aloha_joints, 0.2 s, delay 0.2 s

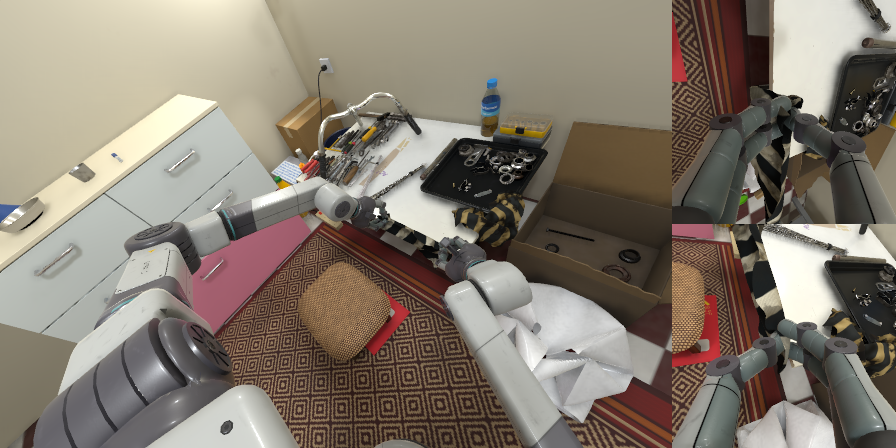R joints 49 -15 -58 70 12 -38 64, 642 307 488, 40 71 -58, 91 -25 32, 0, tips 0 -4 145, 12 3 148, -12 7 145. L joints 23 78 -19 92 -109 35 9, 644 522 490, 52 0 -85, 85 0 52, 0, tips 0 6 145, 12 -2 146, -12 -1 146. Torso joints 22. Camera 319 70 1123, 26 65 -71, 66 -66 -36
[0.410, 1.365, -0.331, 1.599, -1.904, 0.618, 0.166, 0.00, 0.000, 0.006, 0.145, 0.012, -0.002, 0.146, -0.012, -0.001, 0.146, 0.860, -0.256, -1.015, 1.222, 0.210, -0.667, 1.126, 0.00, 0.000, -0.004, 0.145, 0.012, 0.003, 0.148, -0.012, 0.007, 0.145, 0.022]

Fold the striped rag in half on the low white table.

[0.487, 1.393, -0.324, 1.592, -1.808, 0.837, 0.105, 0.00, 0.000, -0.014, 0.134, 0.012, 0.014, 0.137, -0.012, 0.014, 0.138, 0.856, -0.252, -1.034, 1.298, 0.179, -0.731, 1.437, 0.00, 0.000, 0.016, 0.134, 0.012, -0.016, 0.138, -0.012, -0.006, 0.139, 0.022]
